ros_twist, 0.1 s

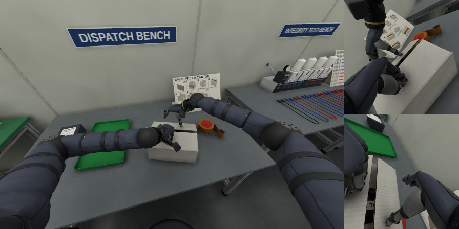R 629 64 926, 5 8 -100, 44 89 10, 96, tips 20 -13 123, 21 105 124, 4 106 125, -12 107 121, -28 104 102. L 494 67 916, 16 -5 -98, -94 31 -17, 0, tips 14 -47 122, 22 -51 126, 4 -50 125, -12 -50 122, -28 -53 109. Base. Head 7 41. Camera 135 10 1411, 75 9 -66, 12 -99 0

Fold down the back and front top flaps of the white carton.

right_twist: {linear: {x: 0.032, y: 0.001, z: 0.194}, angular: {x: 0.00, y: 0.00, z: 0.00}}
right_gripper: {position: 0.096}
right_thumb: {thumb_x: -0.012, thumb_y: -0.001, thumb_z: 0.004}
right_index: {index_x: 0.000, index_y: 0.000, index_z: 0.000}
right_middle: {middle_x: 0.000, middle_y: 0.000, middle_z: 0.000}
right_ring: {ring_x: 0.000, ring_y: 0.000, ring_z: 0.000}
right_little: {little_x: 0.000, little_y: 0.000, little_z: 0.000}
left_twist: {linear: {x: -0.026, y: -0.003, z: 0.185}, angular: {x: 0.00, y: 0.00, z: 0.00}}
left_gripper: {position: 0.000}
left_thumb: {thumb_x: 0.000, thumb_y: 0.000, thumb_z: 0.000}
left_index: {index_x: 0.000, index_y: 0.000, index_z: 0.000}
left_middle: {middle_x: 0.000, middle_y: 0.000, middle_z: 0.000}
left_ring: {ring_x: 0.000, ring_y: 0.000, ring_z: 0.000}
left_little: {little_x: 0.000, little_y: 0.000, little_z: 0.000}
cmd_vel: {linear: {x: 0.000, y: 0.000}, angular: {z: 0.00}}
head: {pan: 0.00, tilt: 0.00}
